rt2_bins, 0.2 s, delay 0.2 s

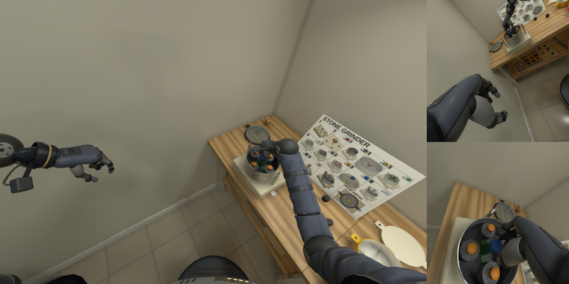R 584 -240 160, 0 0 -100, 100 2 0, 13, tips 8 27 125, 21 65 125, 7 45 69, -10 41 62, -22 40 56. L 390 361 332, 0 -1 -100, -64 76 -1, 19, tips 15 -23 124, 15 -71 125, 6 -43 74, -10 -41 66, -21 -39 60. Base. Head 0 49. Camera 129 0 788, 66 0 -75, 0 -100 0

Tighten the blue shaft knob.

0 128 128 128 128 128 128 216 126 115 130 126 140 131 128 128 128 128 128 128 128 128 128 128 128 128 128 128 128 206 128 128 128 128 128 128 128 128 128 128 128 128 128 128 128 128 128 128 128 128
